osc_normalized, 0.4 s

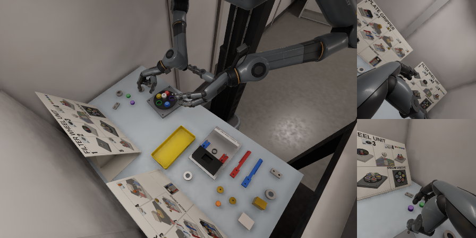R 503 -109 986, 49 11 -87, 58 -79 23, 22, tips 17 20 123, 26 72 125, 6 44 75, -13 40 67. L 470 180 1231, 44 -89 -9, -84 -45 29, 96, tips 17 13 122, 29 -106 123, 6 -107 125, -18 -107 121. Camera 718 485 1643, -29 -44 -85, -77 64 -6

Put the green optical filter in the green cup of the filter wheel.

[0.167, -0.341, -0.087, 0.229, -0.014, -0.366, 0.54, 0.000, 0.000, 0.000, 0.000, 0.000, 0.000, 0.000, 0.000, 0.000, 0.000, 0.000, 0.000, 0.000, 0.000, 0.000, 0.000, 0.000, 0.000, -1.00, 0.000, 0.000, 0.000, 0.000, 0.000, 0.000, 0.000, 0.000, 0.000, 0.000, 0.000, 0.000]
